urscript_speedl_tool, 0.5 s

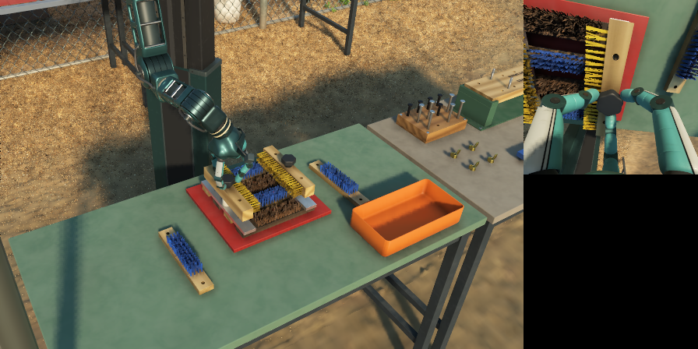R -59 916 1170, 0 100 0, -98 0 -18, 38, tips 0 -29 151, 22 13 152, -24 14 152. Base. Camera 1044, 2 61 79, 100 -4 0

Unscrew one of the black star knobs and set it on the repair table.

speedl(in_tool([0.001, -0.001, 0.000, 0.01, -0.01, 1.56]), a=5)
rq_move(193)
set_thumb([0.000, 0.004, 0.003])
set_index([0.001, -0.001, 0.002])
set_middle([0.005, -0.002, 0.001])
set_base([0.000, 0.000, 0.000])
